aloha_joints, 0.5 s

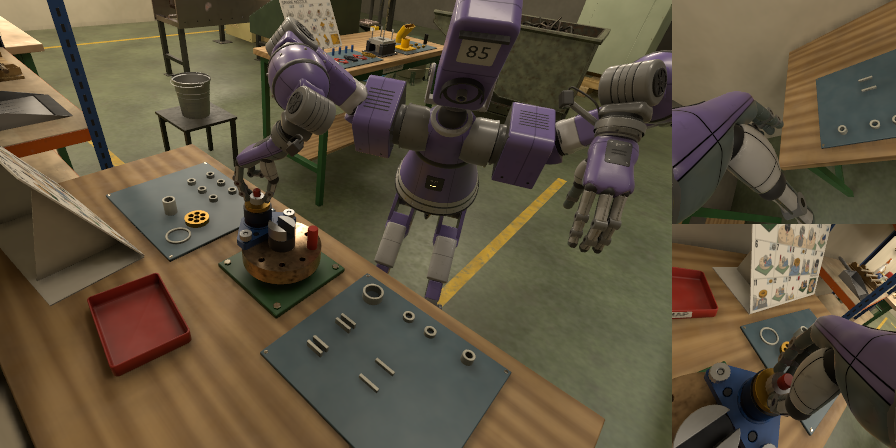R joints 0 139 39 100 96 -98 121, 511 -335 150, 0 -1 -100, 11 -99 1, 24, tips 16 26 124, 24 65 126, 6 66 125, -10 40 63. L joints 21 129 42 109 109 -69 44, 487 241 256, 0 0 -100, -100 0 0, 96, tips 15 12 123, 21 -106 124, 4 -106 125, -13 -107 122. Torso joints 317. Base. Camera 1112 23 604, -77 -23 -60, -34 94 8
[0.360, 2.248, 0.729, 1.895, 1.904, -1.209, 0.761, 1.00, 0.015, 0.012, 0.123, 0.021, -0.106, 0.124, 0.004, -0.106, 0.125, -0.013, -0.107, 0.122, -0.008, 2.422, 0.679, 1.752, 1.670, -1.709, 2.118, 0.25, 0.016, 0.026, 0.124, 0.024, 0.065, 0.126, 0.006, 0.066, 0.125, -0.010, 0.040, 0.063, 0.317, 0.000, 0.000, 0.000]

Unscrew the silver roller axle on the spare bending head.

[0.360, 2.249, 0.729, 1.895, 1.904, -1.209, 0.761, 1.00, 0.015, 0.012, 0.123, 0.021, -0.106, 0.124, 0.004, -0.106, 0.125, -0.013, -0.107, 0.122, 0.166, 2.014, 0.691, 1.983, 1.465, -1.294, 1.110, 0.10, 0.017, 0.046, 0.118, 0.022, 0.053, 0.123, 0.006, 0.057, 0.122, -0.010, 0.041, 0.059, 0.317, 0.000, 0.000, 0.000]
